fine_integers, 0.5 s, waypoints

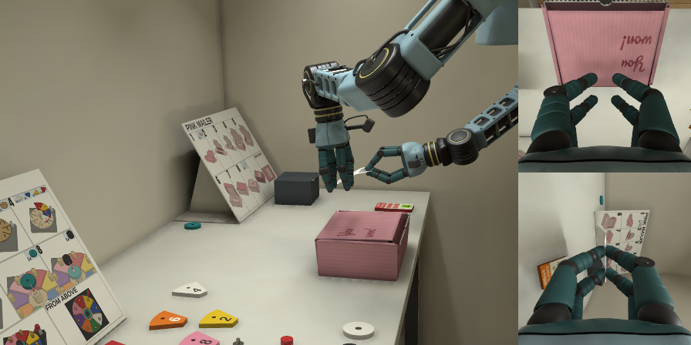R 369 -203 944, 96 4 -27, 27 1 96, 0, tips 18 -5 131, 19 7 131, -19 7 130, -19 -5 130. L 390 65 967, -14 -1 -99, -3 100 0, 19, tips 18 18 131, 19 -17 131, -19 -18 131, -19 18 131. Base. Camera 87 1365 1263, 34 -92 -20, -94 -34 -4
36913,-20288,94420,13820,14376,10968,0,1845,-469,13084,1857,658,13119,-1857,677,13003,-1857,-457,13033,38987,6538,96731,504,-29977,63,1902,1829,1776,13144,1857,-1746,13105,-1857,-1803,13116,-1857,1796,13113,0,0,0

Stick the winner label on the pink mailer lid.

31047,-7673,94957,13860,14226,10990,0,1845,616,12562,1857,-1088,12210,-1857,-697,12297,-1857,929,12267,38968,6555,96741,503,-29986,70,1947,1831,1798,13150,1857,-1783,13116,-1857,-1840,13126,-1857,1833,13124,2,-2,4
